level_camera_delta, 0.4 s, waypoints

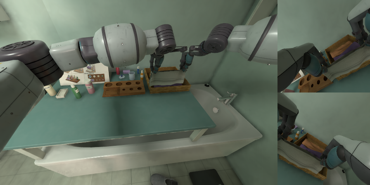R 293 308 596, -1 99 14, -10 -14 99, 0, tips 20 46 153, 30 64 155, 6 63 154. L 102 308 572, -2 99 13, 10 14 -99, 0, tips 22 -46 153, 30 -67 155, 6 -65 155. Base. Head -6 41. Camera 529, 0 66 75, 100 0 0

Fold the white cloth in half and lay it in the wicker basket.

R524501561504500500500t506535485i498476488m501491495 L524502562504500499500t504465484i498524489m501511494 B500500500
